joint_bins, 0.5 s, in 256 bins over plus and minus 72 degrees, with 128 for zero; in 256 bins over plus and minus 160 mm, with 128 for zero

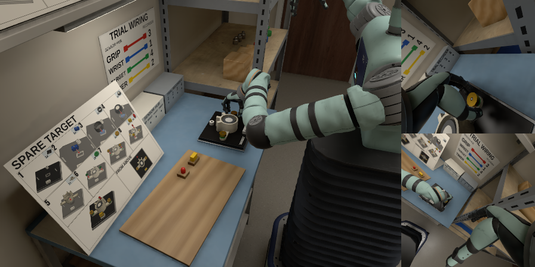R joints 119 83 -54 132 -104 134 -135, 267 -183 434, -34 7 -94, 92 -19 -34, 81, tips 13 -10 103, 18 89 104, 3 90 105. L joints 64 14 -68 89 52 -89 89, 473 -98 46, 0 0 -100, -92 39 0, 41, tips 13 -13 105, 20 -66 106, 5 -66 105. Torso joints 256. Base. Camera 274 894 712, 26 -75 -61, -95 -32 0

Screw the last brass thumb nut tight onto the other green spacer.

128 128 128 128 128 128 128 255 128 128 128 128 128 128 128 128 128 128 128 128 128 128 128 128 19 128 124 128 128 137 128 128 136 128 128 128 128 128
